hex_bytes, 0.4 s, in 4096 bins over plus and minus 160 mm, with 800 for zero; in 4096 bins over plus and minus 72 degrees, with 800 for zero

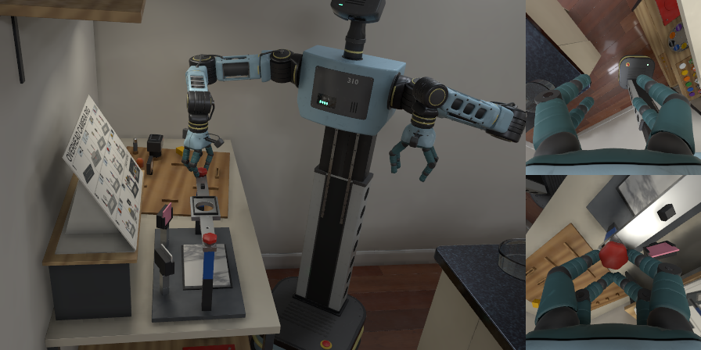R -144 726 1405, 0 100 0, -49 0 -87, 30, tips 19 -23 130, 19 24 131, -19 5 130, -19 -5 130. L 454 578 1212, 0 100 0, -89 0 46, 60, tips 19 38 131, 19 -38 131, -19 -37 131, -19 38 131. Base. Camera 978, 4 46 89, 100 -9 0

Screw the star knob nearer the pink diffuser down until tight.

80D7C28008007FE9D7DBD8008008008008008008008008008008008008008047FF80080080075D800800800800800800800800800800800800800800800
